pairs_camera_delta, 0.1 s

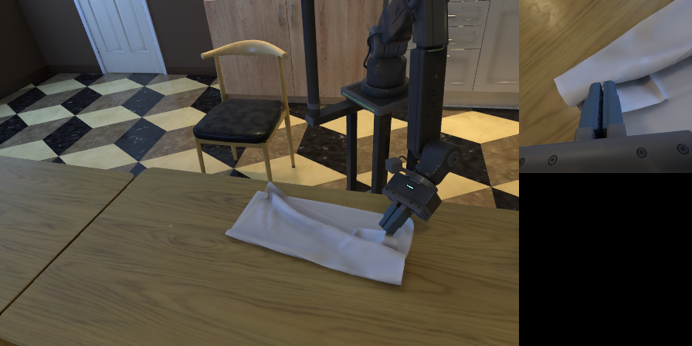R 268 109 793, -61 80 0, -55 -43 71, 2. Camera 1415, -14 -80 -58

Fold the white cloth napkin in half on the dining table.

position x=-1 y=-5 z=-3 rotation rx=+0.1 ry=-0.4 rz=-1.1 grip=-2
